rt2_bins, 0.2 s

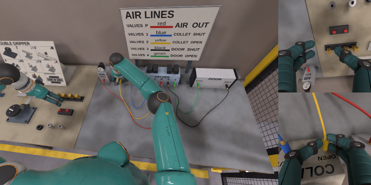R 590 69 56, 16 16 -97, -4 99 15, 6, tips 0 -11 145, 12 11 146, -12 12 146. L 348 320 201, 10 -1 -99, 16 99 0, 40, tips 0 29 145, 12 -28 147, -12 -28 146. Base. Camera 106 -171 732, 51 14 -85, 13 -99 -8

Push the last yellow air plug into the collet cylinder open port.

0 128 128 129 128 128 128 255 128 116 135 128 137 133 128 137 133 128 128 128 128 128 128 175 128 128 128 128 128 128 128 128 128 128 128 128
